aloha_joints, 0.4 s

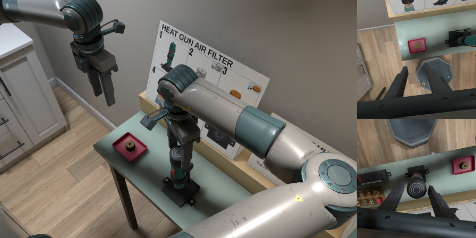R joints 90 35 -88 119 -90 91 113, 510 -125 225, 0 0 -100, 47 88 0, 66. L joints 94 36 -81 119 98 -98 75, 510 138 302, 0 0 -100, -15 -99 0, 48. Torso joints 764. Camera 125 -387 923, 53 37 -76, 57 -82 0
[1.639, 0.629, -1.412, 2.071, 1.714, -1.716, 1.308, 0.37, 1.566, 0.603, -1.545, 2.083, -1.567, 1.597, 1.973, 0.51, 0.764]

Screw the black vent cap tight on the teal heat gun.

[1.636, 0.628, -1.414, 2.072, 1.710, -1.714, 1.309, 0.37, 1.658, 0.711, -1.474, 2.097, -1.439, 1.673, 1.890, 0.51, 0.765]
